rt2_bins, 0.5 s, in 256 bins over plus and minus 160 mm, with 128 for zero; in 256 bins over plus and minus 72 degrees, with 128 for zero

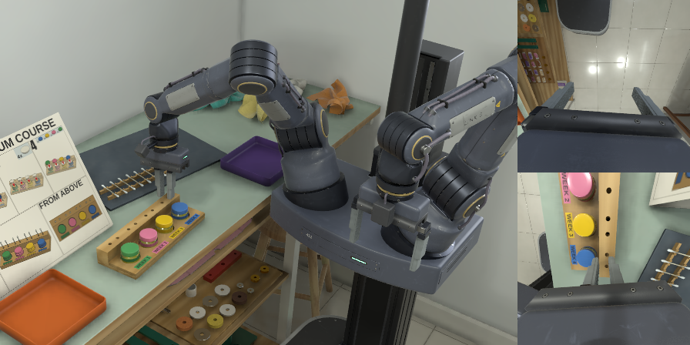R 317 -416 73, 7 8 -99, 25 -97 -6, 17. L 396 204 265, 0 0 -100, 0 100 0, 110. Base. Camera 1292 570 977, -69 -50 -52, -61 79 5

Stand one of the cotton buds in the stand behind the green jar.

0 134 83 129 137 115 159 215 128 128 128 128 128 128 0 128 128 128
